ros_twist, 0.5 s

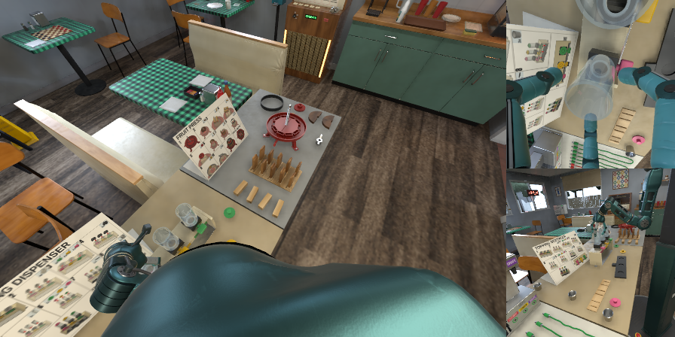R 336 252 262, 15 15 -98, -96 -21 -18, 76, tips 0 -47 153, 40 23 152, -40 23 152. Base. Head -25 55. Camera 95 -31 923, 52 -24 -82, -42 -91 0

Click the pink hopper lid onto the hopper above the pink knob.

twist: {linear: {x: -0.022, y: 0.021, z: 0.090}, angular: {x: -0.01, y: 0.00, z: 0.06}}
gripper: {position: 0.075}
thumb: {thumb_x: 0.000, thumb_y: 0.000, thumb_z: 0.000}
index: {index_x: -0.003, index_y: 0.000, index_z: 0.000}
middle: {middle_x: 0.003, middle_y: 0.000, middle_z: 0.000}
cmd_vel: {linear: {x: 0.000, y: 0.000}, angular: {z: 0.000}}
head: {pan: 0.00, tilt: 0.00}
